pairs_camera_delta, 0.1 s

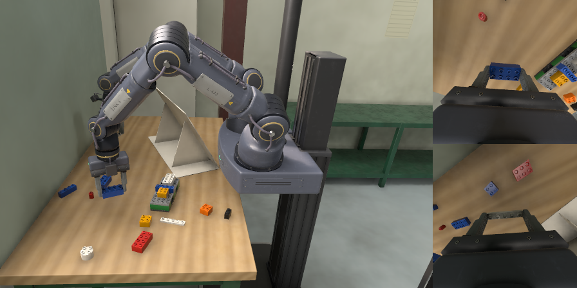R -423 -39 1248, -5 90 43, 33 -39 86, 79. L -332 146 953, -5 90 43, 89 -16 43, 63. Base. Camera 1439, 4 -90 -43

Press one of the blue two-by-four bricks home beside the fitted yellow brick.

R: position x=+0 y=+0 z=+0 grip=-10 | L: position x=+39 y=-1 z=+6 rotation rx=-0.3 ry=+7.5 rz=+3.2 grip=-10 | base forward=+0 left=+0 turn_left=+0.0
